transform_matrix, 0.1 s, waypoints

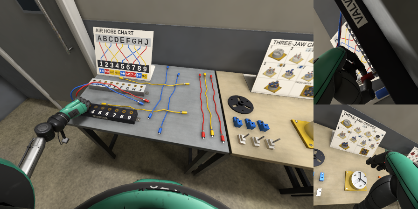R 296 -501 492, 1 0 -100, 86 -51 1, 96, tips 15 -12 123, 21 106 124, 4 106 125, -13 107 122, -28 104 102. L 480 451 68, 85 48 -20, -48 88 6, 3, tips 19 -33 107, 18 -57 109, 7 -45 62, -10 -44 56, -22 -42 51. Base. Head 5 48. Camera 101 7 551, 62 6 -78, 8 -100 0
right matrix: 0.507 0.862 0.011 0.296 0.862 -0.507 0.002 -0.501 0.007 0.008 -1.000 0.492; gripper: 0.096; thumb: 0.015 -0.012 0.123; index: 0.021 0.106 0.124; middle: 0.004 0.106 0.125; ring: -0.013 0.107 0.122; little: -0.028 0.104 0.102
left matrix: -0.210 -0.477 0.854 0.480 -0.044 0.877 0.479 0.451 -0.977 0.063 -0.205 0.068; gripper: 0.003; thumb: 0.019 -0.033 0.107; index: 0.018 -0.057 0.109; middle: 0.007 -0.045 0.062; ring: -0.010 -0.044 0.056; little: -0.022 -0.042 0.051
base: 0.000 0.000 0.000
head: 0.083 0.842

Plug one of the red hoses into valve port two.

right matrix: 0.496 0.868 0.003 0.296 0.868 -0.496 -0.004 -0.501 -0.002 0.005 -1.000 0.491
left matrix: -0.218 -0.476 0.852 0.480 -0.041 0.877 0.479 0.451 -0.975 0.069 -0.211 0.061; gripper: 0.001; thumb: 0.020 -0.046 0.100; index: 0.020 -0.045 0.102; middle: 0.007 -0.045 0.063
base: 0.000 0.000 0.001
head: 0.083 0.840
